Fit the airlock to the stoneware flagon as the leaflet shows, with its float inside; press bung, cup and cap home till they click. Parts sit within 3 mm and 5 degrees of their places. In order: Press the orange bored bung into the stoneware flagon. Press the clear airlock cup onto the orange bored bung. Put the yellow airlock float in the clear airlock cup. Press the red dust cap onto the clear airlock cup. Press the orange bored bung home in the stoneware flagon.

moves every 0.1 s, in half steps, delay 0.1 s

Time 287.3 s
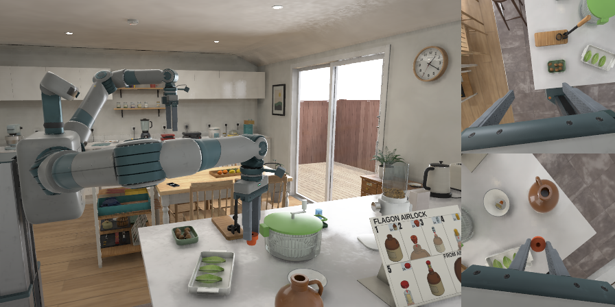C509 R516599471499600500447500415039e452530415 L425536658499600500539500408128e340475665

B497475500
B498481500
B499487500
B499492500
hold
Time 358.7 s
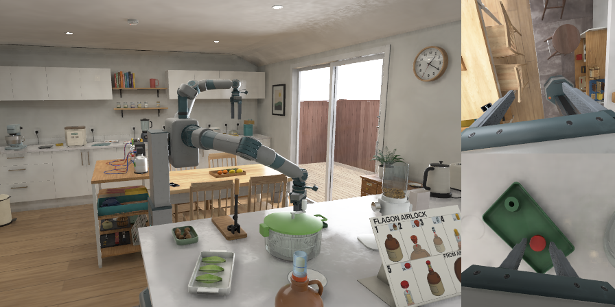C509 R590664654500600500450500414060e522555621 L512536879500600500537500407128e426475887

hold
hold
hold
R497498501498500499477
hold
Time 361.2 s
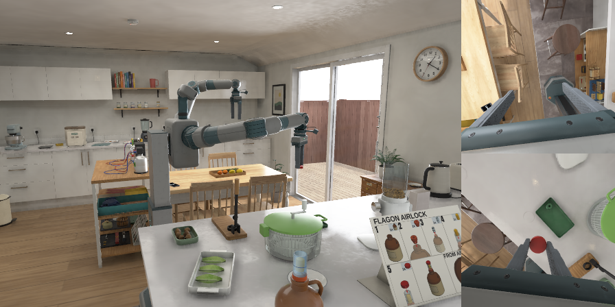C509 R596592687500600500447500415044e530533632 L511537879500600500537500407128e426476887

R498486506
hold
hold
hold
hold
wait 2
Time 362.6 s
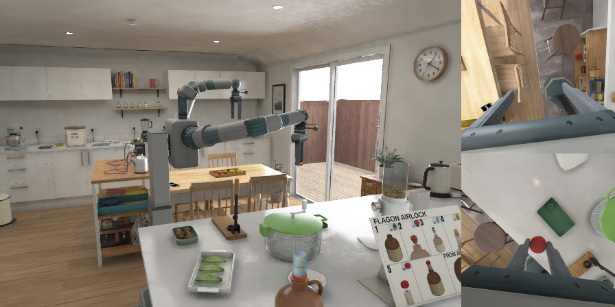C509 R597590688500600500447500415044e531531634 L511536879500600500537500407128e426476887

B481500500
B474500501
B466499501
R494494500501500498500 B459499501
B453499500
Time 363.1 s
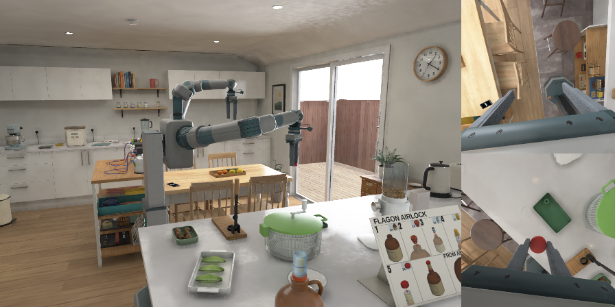C509 R586589684500600500448499415044e520531629 L500536875499600500537500407128e415476883

B448500500
B443500501
B439499502
B435499501
B432499501
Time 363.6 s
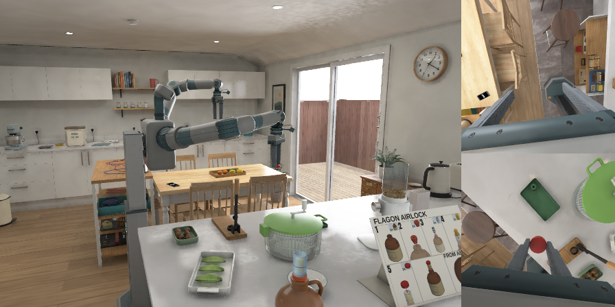C509 R559589674500600500448500415044e493531619 L473537864499600500537500407128e387476872

B430499501
B430499501
B430499501
B430499501
B432499501
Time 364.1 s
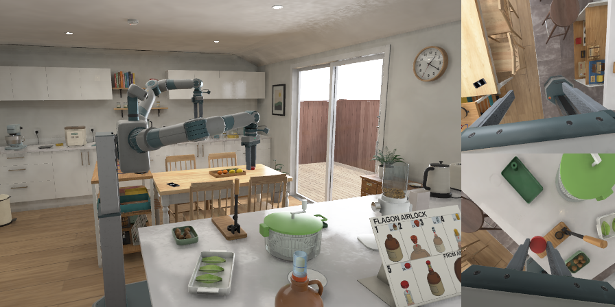C509 R524589660500600500448500414044e459531605 L437536850500600500537500407128e352476857

B434499501
B438499501
B442500501
B447500501
B452499501
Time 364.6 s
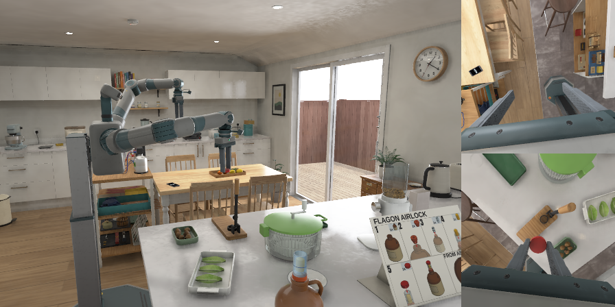C509 R491589647500600500448500414044e427531592 L403536836500600500538500407128e319476844

B459499501
B465500501
B472500500
B480499500
B488500500
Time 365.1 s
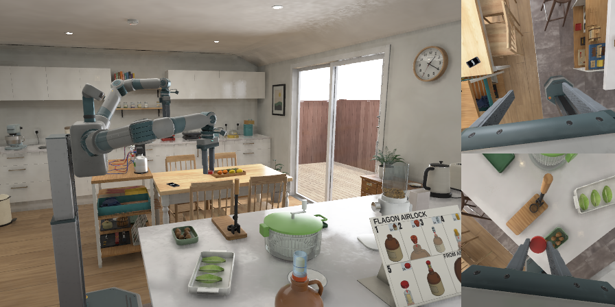C509 R471589639500600500449500414044e407531585 L383536829500600500538500407128e299476836

B495500500
B499497500
B500492500
B498487501
B497481501
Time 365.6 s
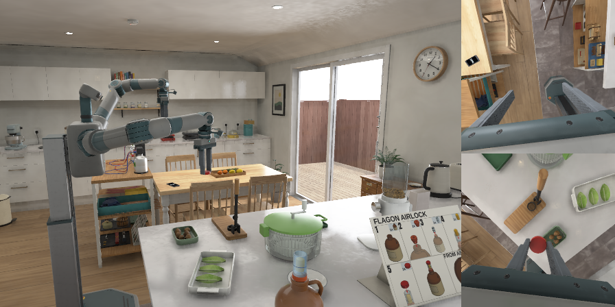C509 R469589638500600499449500414044e405531582 L381537827499600499538500408128e296476833

B497475500
B496469500
B495465501
L503500497 B495460501
B495456501
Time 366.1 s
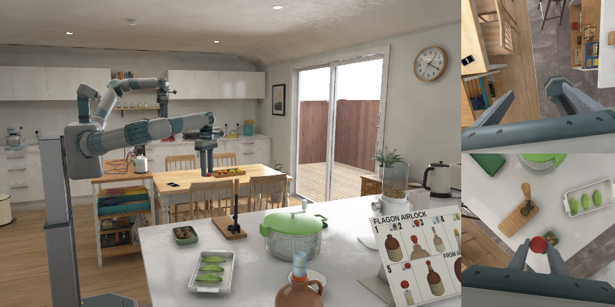C509 R473589623500600500449500414044e408531568 L384536812500600499538500408128e299476819

B494451501
B493448501
B493444501
B492440502
B492437502
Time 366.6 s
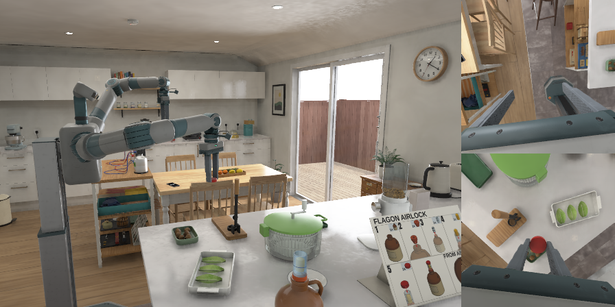C509 R480589598500600500449500414044e416531542 L391537786500600500539500408128e306476792

B492436501
B492434501
B491432502
B491430502
B491430501
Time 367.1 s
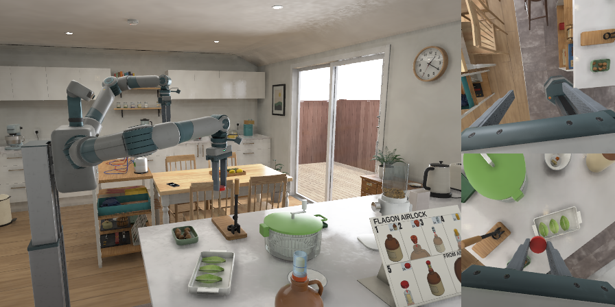C509 R490589564500600500450500413044e426531508 L400537752500600500539500408128e314476758

B491430501
B491430502
R497498501 B491430502
B491432501
B491434501
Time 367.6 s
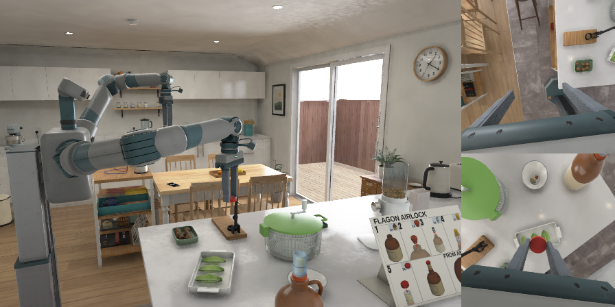C509 R501589527500600500450500413044e437531471 L409536715500600500540500408128e324476720

B492435502
B492438502
B492441501
B493444501
B494448501
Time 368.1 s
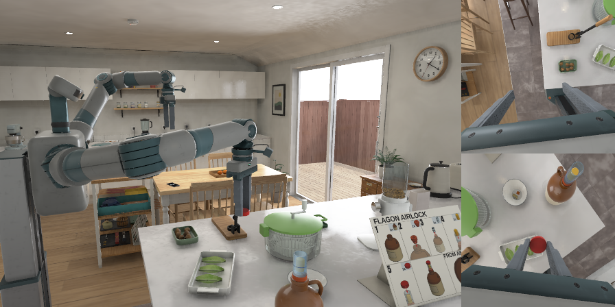C509 R511590494500600500451500413044e447531437 L418536681500600500540500408128e333476686

B494452501
B494456501
B495461501
B496466501
B496471501
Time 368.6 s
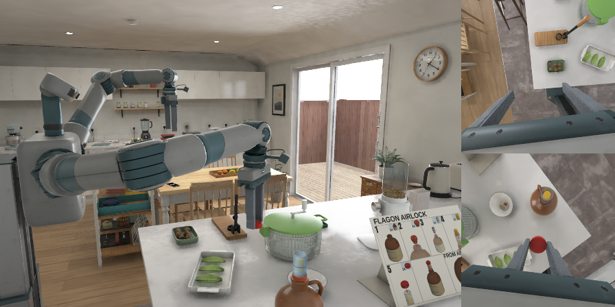C509 R518590470500600500451500413044e455531413 L425536656500600500541500409128e339476661

B497476500
B497481500
B498487501
B499493501
hold
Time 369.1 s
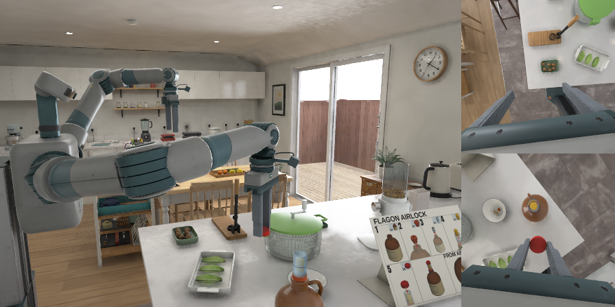C509 R522590458500600500451500413044e459531402 L428536645499600500541500409128e342476650

hold
hold
hold
hold
hold
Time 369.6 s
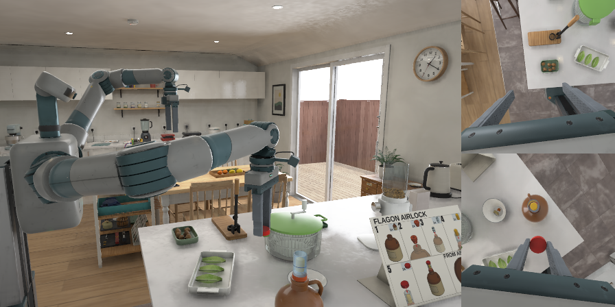C509 R522589459500600500452500413044e459531401 L428537645500600500541500409128e343476649

hold
hold
hold
R524496495
R551496488500502500500
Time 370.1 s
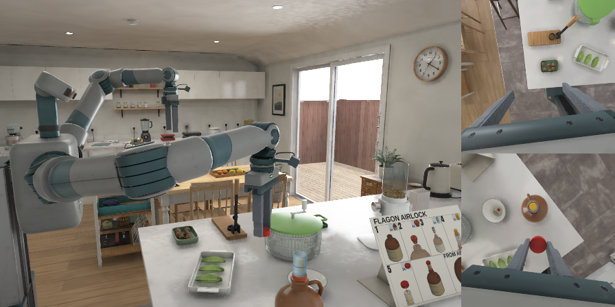C509 R522589458500600500451500413044e459531401 L428536645500600500541500409128e343476649

R579498485500504500500
R592500484
R592508484499504497500
R583516485499504497500
R560526487
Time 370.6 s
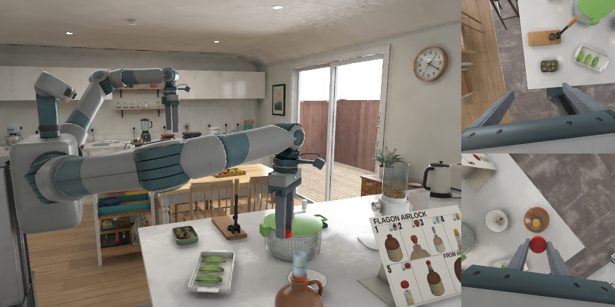C509 R539590455499600501450500414044e466531412 L428537645500600500541500409128e343476649

R537532490499502497500
R516530494
R505524498
R498518499
R497514501
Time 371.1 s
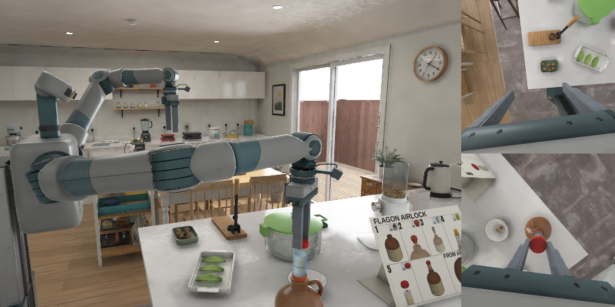C509 R548597453500600500448500414044e470534418 L428536645500600500541500409128e342476649

R497510501
R496506500
R496504500
R496502500
hold
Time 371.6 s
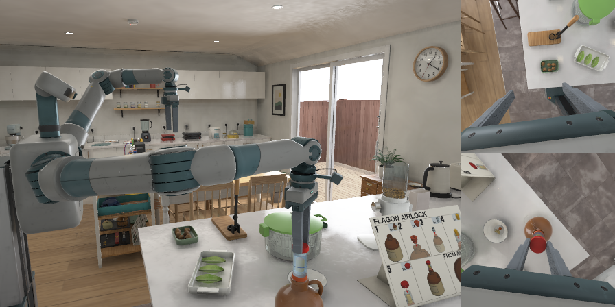C509 R548599453500600500448500414044e470535417 L428537645500600500541500409128e342476649

hold
hold
R496502500
R496506498
R496514498
R496518498
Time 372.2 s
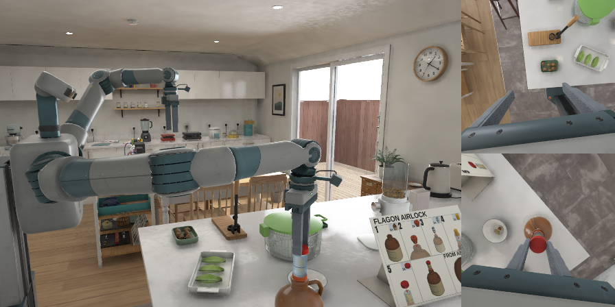C509 R548601453500600500448500414044e470535417 L428536645500600500541500409128e342476649

R496514500
R497506501
hold
hold
hold
R496504500
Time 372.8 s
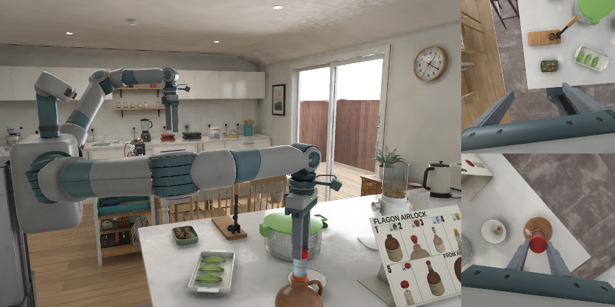C509 R548603453500600500448500414044e470537417 L428536645500600500541500409128e342476649

R497510501
R496514498
R496516498e505502509
hold
hold
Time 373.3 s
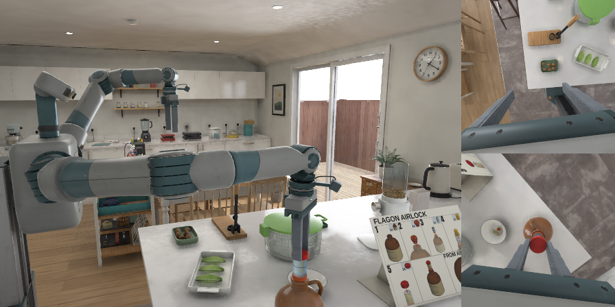C509 R548604453501600500448500414044e470537417 L427536645500600500541500409128e342476649

hold
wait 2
R497518501
R497520501
hold
R496518498
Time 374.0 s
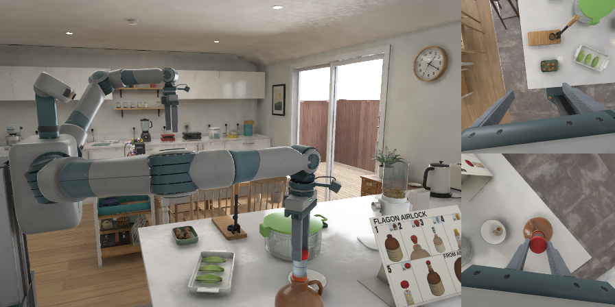C509 R548605453500600500448500415044e470537417 L427536645500600500541500409128e343477649

hold
hold
R498516499499500502519
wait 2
R497500501
R494498499497500492500
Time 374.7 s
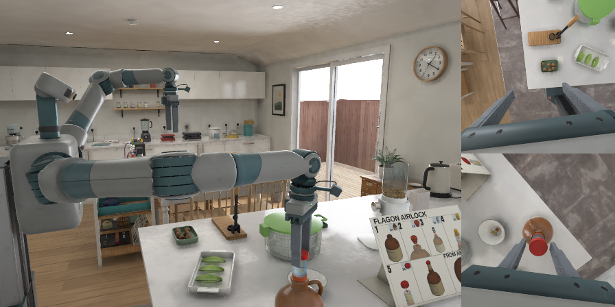C509 R548607453499600500448499415063e470538417 L428537645499600500541500409128e343477649

R495504498490500483500
R496512498484500473500
R500516500482500468500
R502518501480500467500
R503516499480500467500
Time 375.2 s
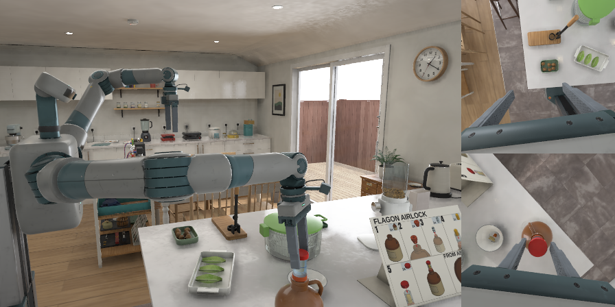C509 R548609453513599491448500415063e467537412 L428536645500600500541500409128e342477649

R501514498480500467500
R499514497481500465500
R498514499481498465500
R500512500480498467500
R500516500484500473500
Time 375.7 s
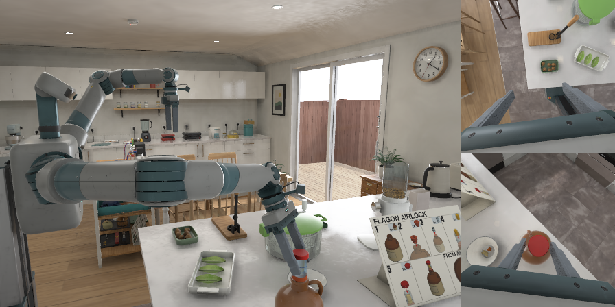C509 R549614452539589476448500415063e464538407 L428536645500600500541500409128e342477649

R500522500
R497522501
hold
hold
hold
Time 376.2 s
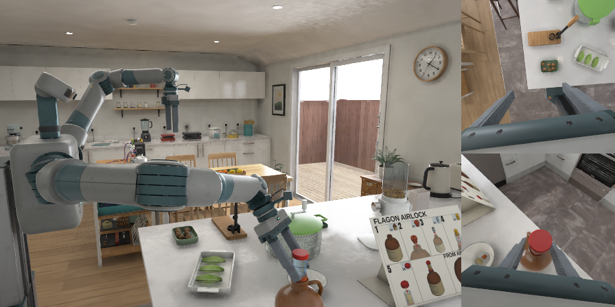C509 R549618452549582470448500415063e465541407 L428537645500600500541500409128e343477649

R496498498500500500466
hold
hold
hold
hold
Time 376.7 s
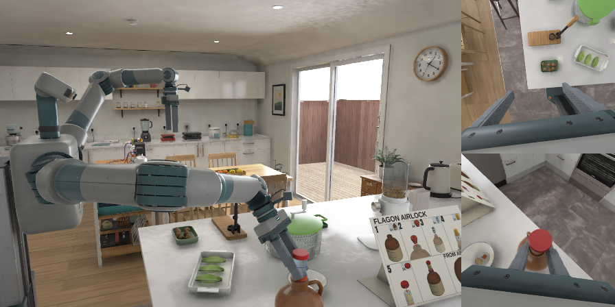C509 R549618452549582470448500415039e465541407 L428536645500600500541500409128e342477649

hold
R497500501
R497506501
R497508501
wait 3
R496508498502500501540
R496508498502500501540
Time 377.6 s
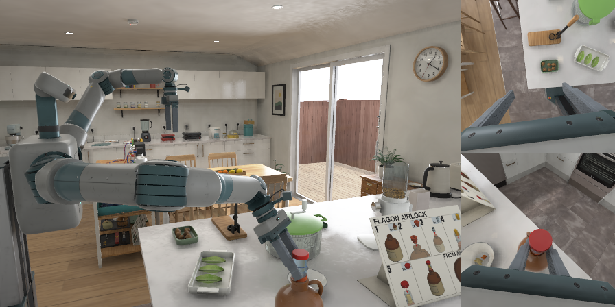C509 R549618452549581470448500415039e465541407 L428536645500600500541500409128e343477649

R498506499502500501536
hold
R496482500504500506500
R495456502510500517500
R495430502516500527500e499464506
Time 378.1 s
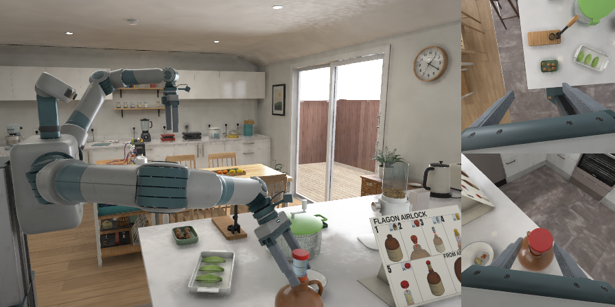C509 R549619452548583471448500415082e465541407 L428537645500600500541500409128e342477649

R494416504520500533500
R491412505521500536500
R484412506522500538500
R470412509523500537500
R446416509523500537500
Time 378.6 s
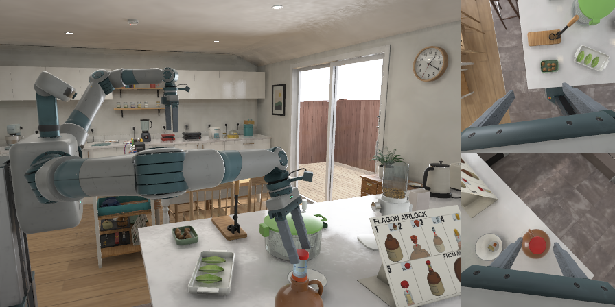C509 R548602452526595484448500415082e465533409 L428536645500600500541500409128e342476649

R431426507520500533500
R429438503517500530500
R444454503513500521500
R467476501
R486490502502500505500
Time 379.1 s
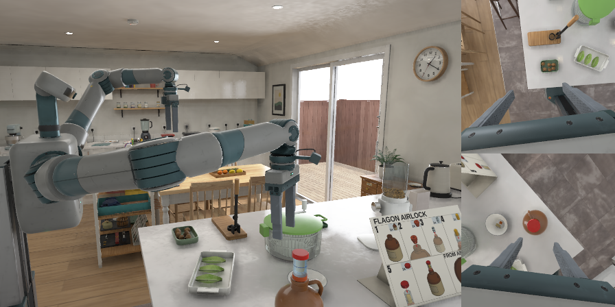C509 R535587454502600499448500414082e463529407 L428536645500600500541500409128e342476649

hold
hold
hold
hold
hold
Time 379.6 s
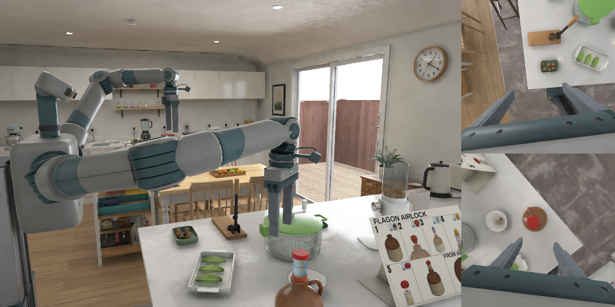C509 R534586454500600500448500414082e463529407 L428537645500600500541500409128e343476649

hold
hold
hold
hold
hold
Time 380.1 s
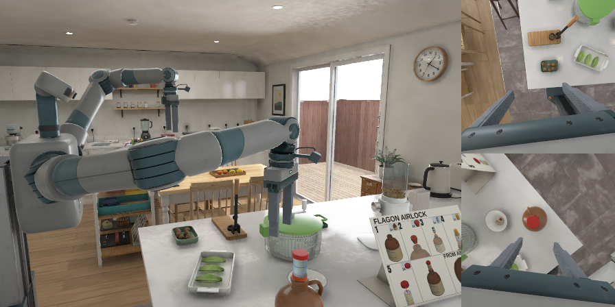C509 R534586454500600500448500414082e463529407 L428536645500600500541500409128e342476649

hold
hold
hold
hold
hold
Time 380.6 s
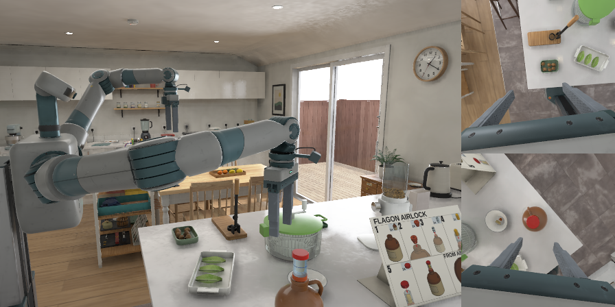C509 R534586454500600500448500414082e463529407 L428536645500600500541500409128e342476649

done
